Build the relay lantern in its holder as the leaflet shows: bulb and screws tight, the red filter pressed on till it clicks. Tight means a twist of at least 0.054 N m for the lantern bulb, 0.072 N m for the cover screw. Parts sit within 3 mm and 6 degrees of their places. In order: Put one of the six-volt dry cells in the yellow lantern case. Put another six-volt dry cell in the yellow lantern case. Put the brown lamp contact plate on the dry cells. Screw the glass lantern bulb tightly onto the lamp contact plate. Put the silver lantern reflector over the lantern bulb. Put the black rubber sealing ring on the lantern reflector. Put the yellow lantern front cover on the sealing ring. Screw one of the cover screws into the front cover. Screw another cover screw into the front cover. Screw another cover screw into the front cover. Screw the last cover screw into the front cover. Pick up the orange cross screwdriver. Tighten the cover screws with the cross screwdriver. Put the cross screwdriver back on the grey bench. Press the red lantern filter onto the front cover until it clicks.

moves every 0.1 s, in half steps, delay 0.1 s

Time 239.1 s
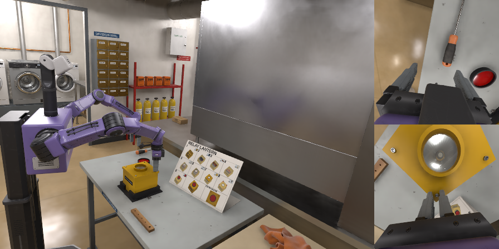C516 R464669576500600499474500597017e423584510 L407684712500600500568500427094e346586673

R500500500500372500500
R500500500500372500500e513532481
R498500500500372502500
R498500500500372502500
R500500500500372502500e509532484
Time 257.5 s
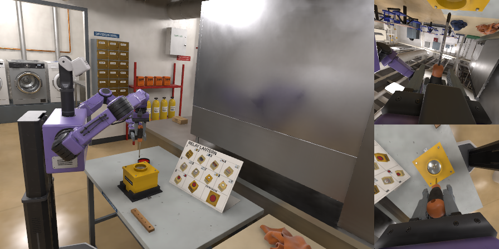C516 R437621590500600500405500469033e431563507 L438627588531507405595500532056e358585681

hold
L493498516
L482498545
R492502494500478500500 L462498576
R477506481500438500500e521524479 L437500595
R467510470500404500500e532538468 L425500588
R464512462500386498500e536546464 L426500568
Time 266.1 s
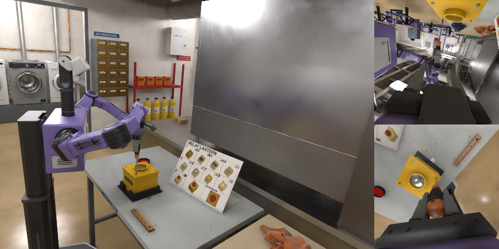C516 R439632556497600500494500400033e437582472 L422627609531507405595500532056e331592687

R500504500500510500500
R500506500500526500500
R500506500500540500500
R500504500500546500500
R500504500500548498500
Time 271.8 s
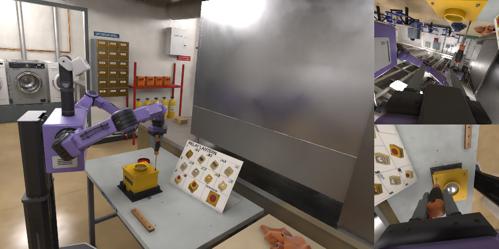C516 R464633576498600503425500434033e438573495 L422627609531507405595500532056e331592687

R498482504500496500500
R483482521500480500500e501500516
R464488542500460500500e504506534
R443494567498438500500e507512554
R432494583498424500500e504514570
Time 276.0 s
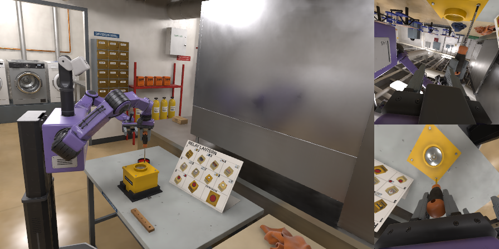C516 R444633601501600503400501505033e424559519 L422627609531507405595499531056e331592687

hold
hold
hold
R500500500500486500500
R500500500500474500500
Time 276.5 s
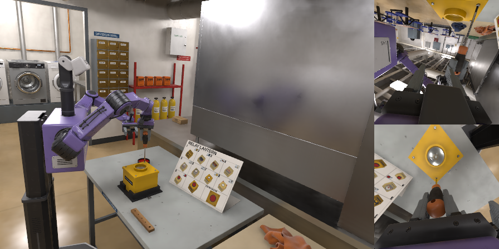C516 R444633601500600503400501494033e425560519 L422627609531507405595500532056e331592687

R500500500500476500500
hold
hold
hold
hold
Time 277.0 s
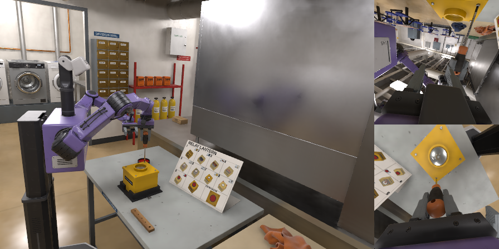C516 R444633601500600503402500482033e427561519 L422627609531507405595500532056e331592687

R500500500500500500500
R500502500500508500500
R500504500500518500500
R500506500500524500500
R500508500500526500500
R500506500500526500500
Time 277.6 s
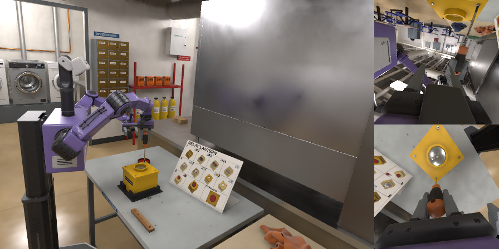C516 R444633601500600503400501490033e425560519 L422627609531507405595500532056e331592687

R502506500500526500500
R502506500500526500500
R502506500500526500500
R500506500500526500500
R500500500500498500500
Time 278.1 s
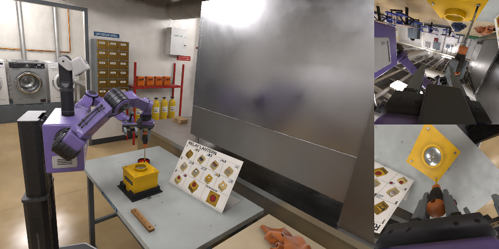C516 R444633601501600503400501509033e423558520 L422627609531507405595500532056e331592687

hold
R502500500
hold
hold
R500490500
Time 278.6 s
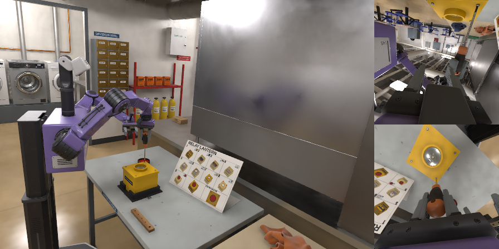C516 R444633601500600503400500509033e423558520 L422627609531507405595500532056e331592687

R500478500500498500500
R498460496500484500500
R495450488500468500500
R480450469500454500500
R466458450500450500500
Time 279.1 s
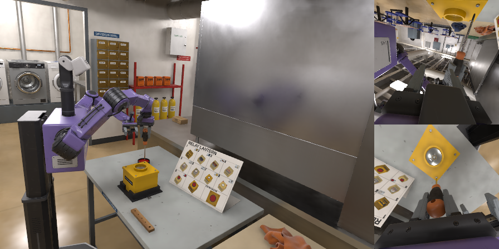C516 R444627600501600503400501500033e422557518 L422627609531506405595500532056e331592687

R463470446500454500500e507490438
R468478454500464502500 L502500496
R481488473498478502500 L521500485
R493496488 L542500468
L565500441
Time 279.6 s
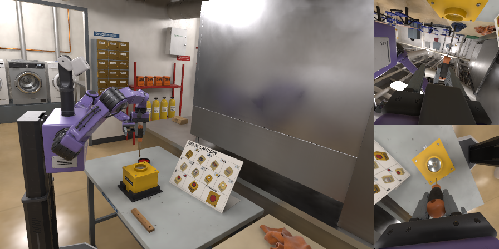C516 R437621591499600504405501469033e423555507 L423627608531507405595499531056e333591687

L576500418
L569500405
L549500408
L525500439
hold
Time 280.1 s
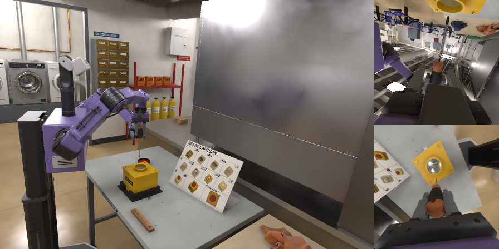C516 R437621590499600503405500468033e423555507 L437627591531507405595500531056e355585682

L500498496
hold
hold
L502500498500498502460
L500500498500500500460
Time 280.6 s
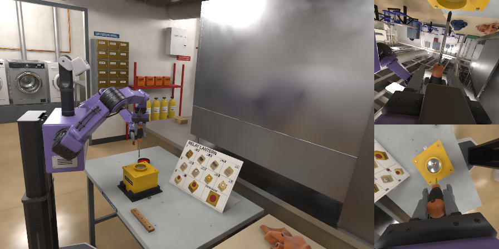C516 R437621590499600503405500468033e423555507 L438627588531507405595500531056e358585682

L500500500500500500460
L496500500500500500471
L498500500500500500500
L498500498
hold
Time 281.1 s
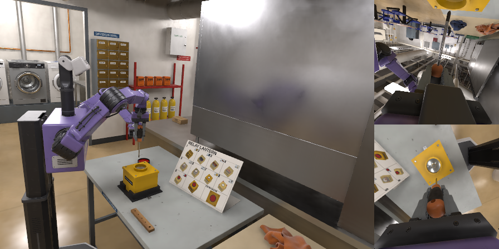C516 R437621590499600503405500468033e423555507 L438627588532507406595500532028e358585682

hold
hold
R500498500500500498523
hold
hold
R500500500
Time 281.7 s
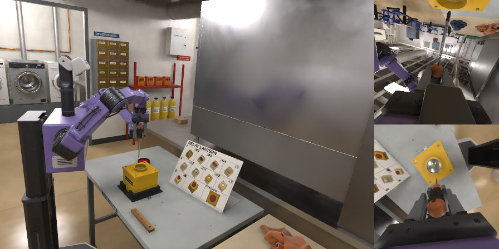C516 R437621590499600503405500468057e423555507 L438627588532507405595500532028e358585682

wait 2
R500486500
R500462498
R500434498498500500500
R498412498
R498408498496500500500 L497504522
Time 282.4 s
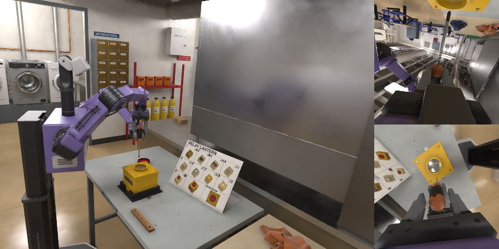C516 R437615590500600503405500468056e422553506 L438627588532507405595500532028e358585682

R498420500 L497516558
R498446500496500498500e488492509 L495528598502502500500
R500474502e496498506 L492538622506502502500
L489544634512502505500
L489548638516500505500
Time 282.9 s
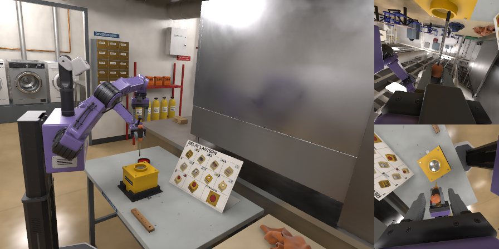C516 R437600590501600500405501468056e417550508 L437631602532508405595500532028e352587684

R500500498 L489548638520500505500
L489550640526500505500
L489552640532502506500
L489554642538504506500
L489556642546506504500
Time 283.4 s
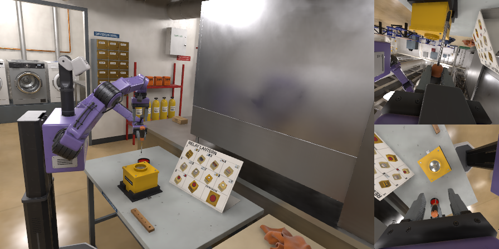C516 R437600590501600500405501468056e417550508 L434642633531524408595498532028e344587685

L487556644554506503500
L487558644562510501500
L487558646570514501500
L487560646578522500500
L487560646584528500500
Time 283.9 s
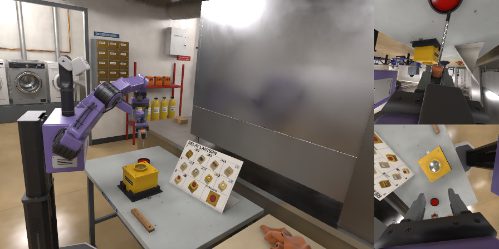C516 R437600590501600500405501468056e417550508 L432655665525559424597489523028e348582683

L487558642586536500500
L485554633584542502500e545474474
L486552623582550504500e545482476
L488552616576556508500
L491556606564566505500
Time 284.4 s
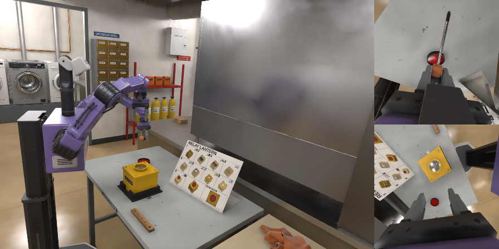C516 R437600590501600500405501468056e417550508 L428668695510594468598485486028e357577678

L493566598548576504500
L494584580530578501500
L495606560516568501500
L496614538506550498500
L499602518
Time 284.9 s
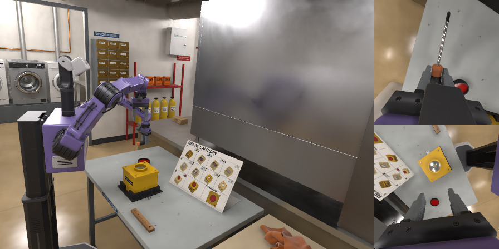C516 R437600590501600500405501468056e417550508 L426685715500600499576499435028e366585678

L502572506
L502536500
hold
hold
hold
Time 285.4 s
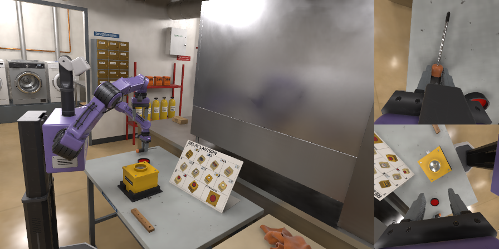C516 R437600590501600500405501468056e417550508 L426699717500600500568500427028e370595679

L500500500
hold
L498502500
L498504500
L498510500
L500512500
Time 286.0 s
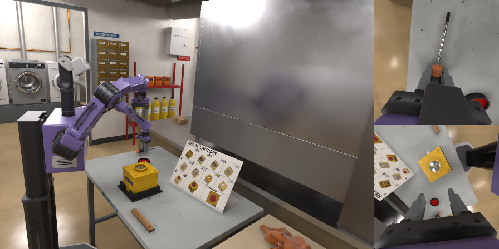C516 R437600590501600500405501468056e417550508 L426700718500600500568500427028e370595679

L500514498
L500512498
L500512498
L500510500
L500500500
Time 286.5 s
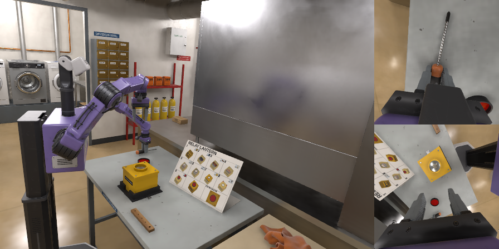C516 R437600590501600500405501468056e417550508 L426703717501600500568500427028e371597679

L500498500
hold
hold
hold
hold
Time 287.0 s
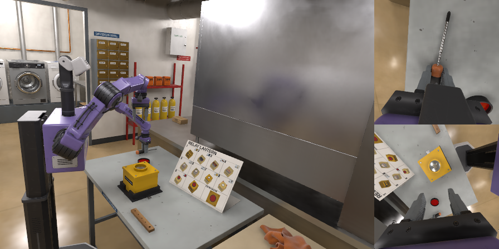C516 R437600590501600500405501468056e417550508 L426703717501600500568499427028e371597679

L500500500500500500540
L500500500500500500540
L500500500500500500522
hold
R502502490 L500490498
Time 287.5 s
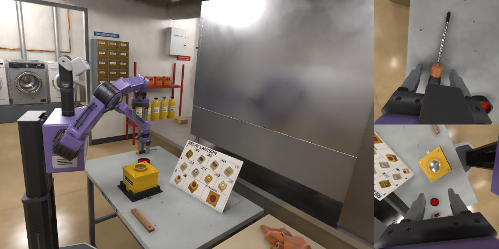C516 R437600590501600500405501468056e417550508 L426703718501600500568499427070e371597679

R510506460 L500464494
R520512423 L503440478
R530514387 L507430444502502502500
R535518368e512516380 L511434408
R537520360500500502500e508528374 L514444387
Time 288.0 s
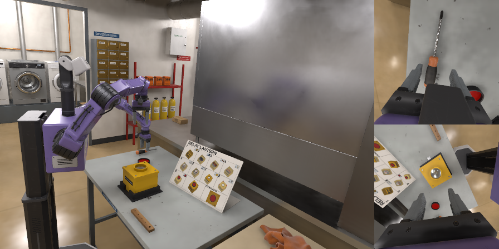C516 R441602576501600500405501468056e418550498 L427693712500600500568500426070e369589678

R539522360e502536376 L516458379
R537522362e494542380 L516480375
R537522362 L516502375
R537522360 L514526379
R537522360e479562395 L512542388e546498464
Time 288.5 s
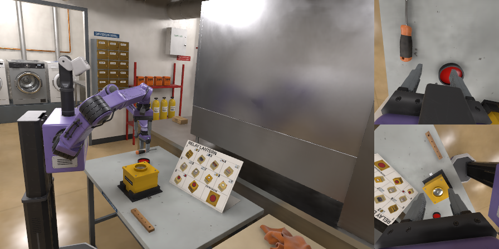C516 R449607545500600501405501468056e418558470 L430687685500600501568501426070e372574670

R537522360e487580399 L508548410e543510472
R537520370e486586411 L507542436
R532518389e485574431 L504526466
R522514415e486556453
R512506451e493532476
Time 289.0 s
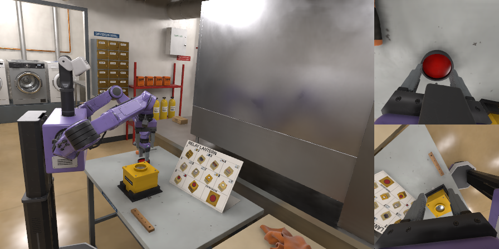C516 R457611517500600501405501468056e414575448 L432696669499600501568501426070e380575663

hold
hold
hold
R500500500
hold
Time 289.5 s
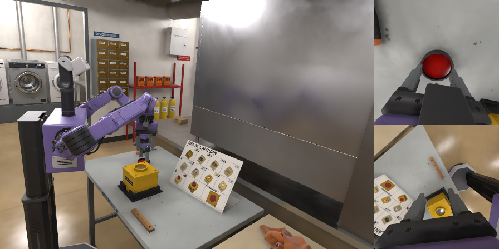C516 R458612513500600500405500468056e413579445 L432696669500600500568501426070e380575663

hold
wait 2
L500500500500500500524
L502502502
L504504502
L502508502
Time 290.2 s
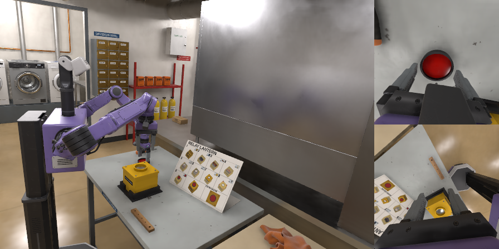C516 R458612513500600500405500468056e413579445 L432696669500600501568501426094e380575663

L500512500
L500514500
L500514500
L500514500
L500514500
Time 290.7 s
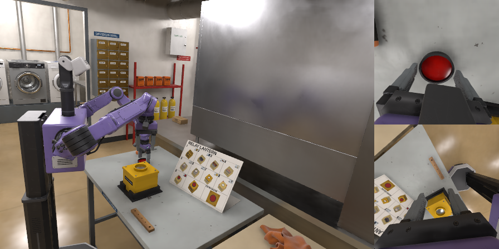C516 R458612513500600500405500468056e413579445 L432698669500600500568501426094e382577663

L500514500
L500514500
L500514500
L500510500
hold
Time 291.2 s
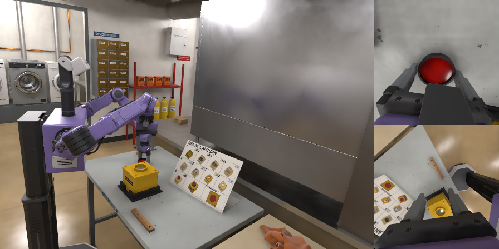C516 R458612513500600500405500468056e413579445 L432701669500600501568501426094e383579663

hold
hold
L498500500500500500460
L500500500500500500460
L500500500500500500490
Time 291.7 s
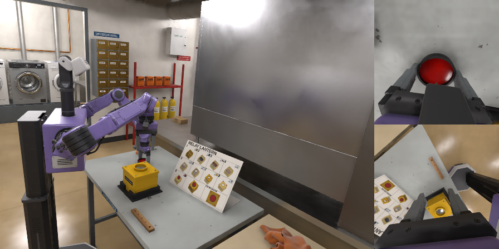C516 R458612513500600500405500468056e413579445 L432702669500600501568501426090e383579663

L500500500500500500490
L500482498500502500490
L500450496500504500500
L503418478498508500500
L504398452498514500500
L508394424498518500500
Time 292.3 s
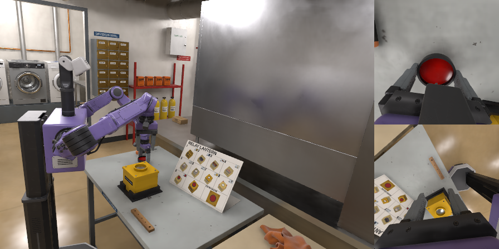C516 R458612513500600500405500468056e413579445 L433695668500600500566500425090e381574663

L511398404500522500500e474434461
L513408393500522502500e480442457
L512418384500522502500e486450453
L512428378500522502500e495458448
L512438372500522502500
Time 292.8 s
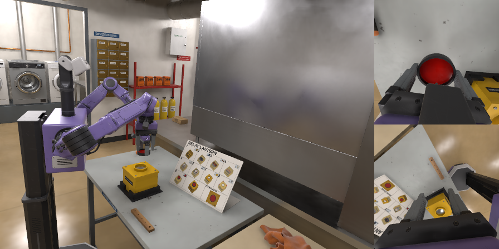C516 R458612513500600500405500468056e413579445 L435673648500600500554500416090e375560654

L515450367498522500500
L515460363498522500500
L515466361498522500500
L515468361498522500500e523492439
L515470361498522500500e525498441
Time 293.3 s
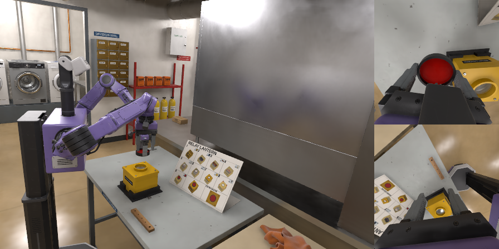C516 R458612513500600500405500468056e413579445 L438662619500600500538500408090e377553640

L515470361498520500500e527502439
L515474363500520500500e527506433
L515482365500520500500
L512504386498520500500
L506534426498516500500
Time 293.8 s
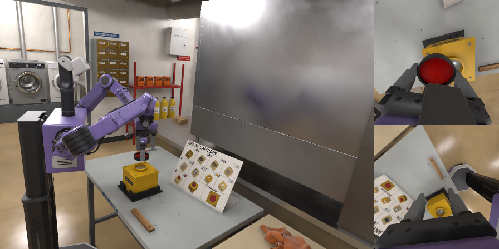C516 R458612513500600500405500468056e413579445 L441656588500600501523501403090e383554625

L504546468498510500500
L500534492
hold
hold
hold
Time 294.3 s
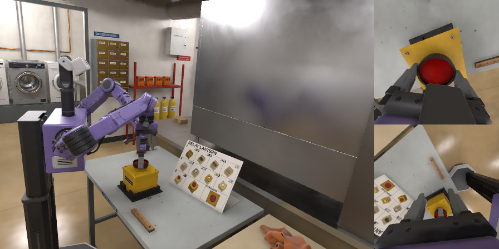C516 R458612513500600500405500468056e413579445 L442662579500600500516500401090e388558619

hold
hold
hold
L500500502
L500502500
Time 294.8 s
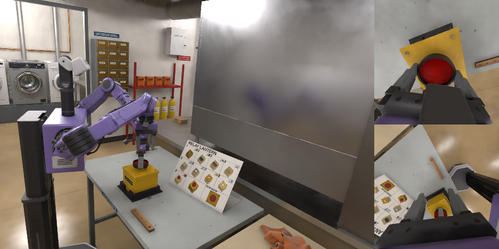C516 R458612513500600500405500468056e413579445 L442662579500600500516500401090e388558619

L500504498
L500508498
L500510498
L498512500
L498512500
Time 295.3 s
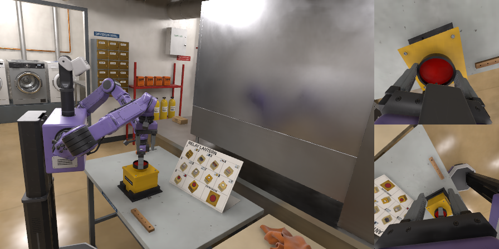C516 R458612513500600500405500468056e413579445 L442664578500600500516500401090e388558618

L498514500
L500514500
L500512500
hold
L498506500
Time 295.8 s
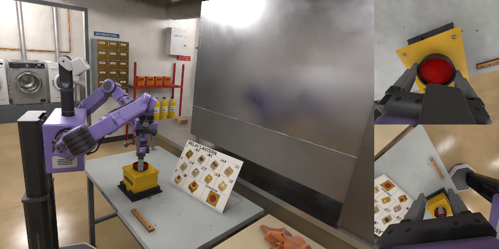C516 R458612513500600500405500468056e413579445 L442666578500600501516501401090e389559617

hold
hold
L500500500500500500500
hold
hold
hold
L500500500500500500514
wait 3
L500496500
L498476502498500500500
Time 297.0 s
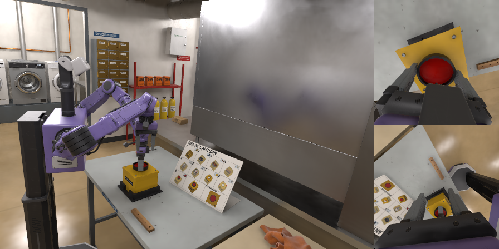C516 R458612513500600500405500468056e413579445 L442666578500600501516501401094e389559617

L492452508
L471436527
L446436547
L427446566
L416456576e419454568
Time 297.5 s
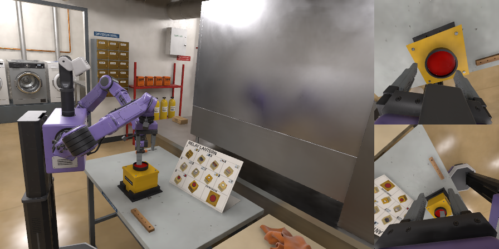C516 R458612513500600500405500468056e413579445 L438657582500600500516500401094e382553622

L414464580e414464570
L418468576
L431476565
L445480549
L467490528
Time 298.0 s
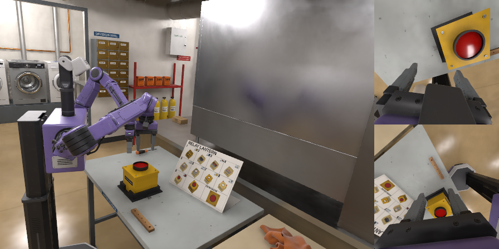C516 R458612513500600500405500468056e413579445 L420648599501600499516499401094e363544636

L485496513
L496500504
hold
hold
hold
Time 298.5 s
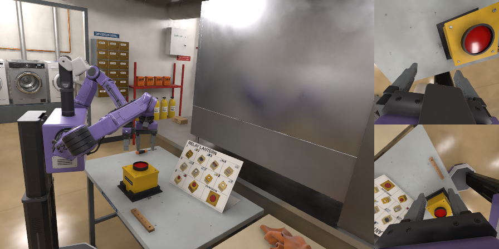C516 R458612513500600500405500468056e413579445 L416647602500600500516500401094e358543639

hold
hold
hold
hold
hold
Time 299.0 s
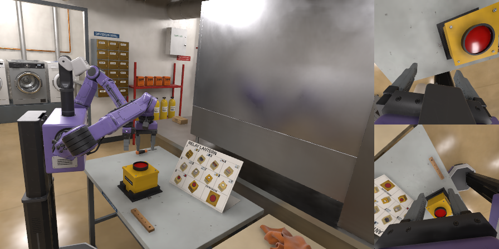C516 R458612513500600500405500468056e413579445 L416647602500600500516500401094e358543639

hold
hold
hold
hold
